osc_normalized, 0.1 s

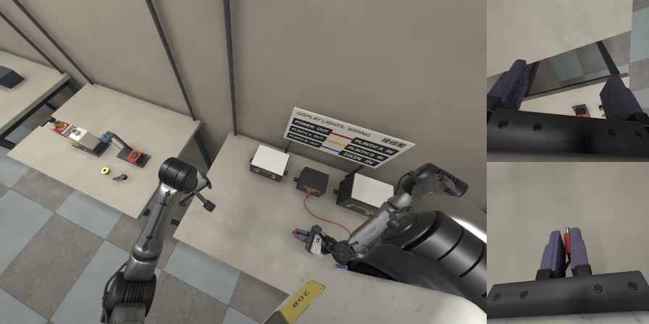R 109 -249 905, 74 36 -57, 43 -90 0, 10. L 449 -4 1094, 0 0 -100, 0 100 0, 94. Base. Camera 209 -37 1698, 35 -26 -90, -60 -80 0

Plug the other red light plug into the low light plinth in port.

[0.107, -0.006, 0.006, -0.006, 0.009, -0.167, 1.00, 0.000, 0.000, 0.000, 0.000, 0.000, 0.000, -1.00, 0.000, 0.000, 0.000]
